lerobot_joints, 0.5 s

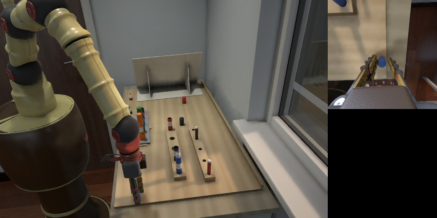R joints 44 28 38 83 0 31 -44, 449 -404 46, 0 0 -100, 0 -100 0, 38. Torso joints 274. Base. Camera 526 -1025 732, 6 87 -49, 99 -10 -7
{"j1.pos": 44.2, "j2.pos": 27.9, "j3.pos": 37.7, "j4.pos": 82.8, "j5.pos": 0.3, "j6.pos": 31.4, "j7.pos": -44.5, "grip.pos": 29, "t1.pos": 273.9, "forward.pos": 0.0, "left.pos": 0.0, "turn_left.pos": 0.0}

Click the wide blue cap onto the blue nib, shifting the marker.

{"j1.pos": 44.1, "j2.pos": 27.9, "j3.pos": 37.7, "j4.pos": 82.8, "j5.pos": 0.3, "j6.pos": 31.4, "j7.pos": -44.5, "grip.pos": 11, "t1.pos": 273.9, "forward.pos": 0.2, "left.pos": -0.1, "turn_left.pos": 0.0}
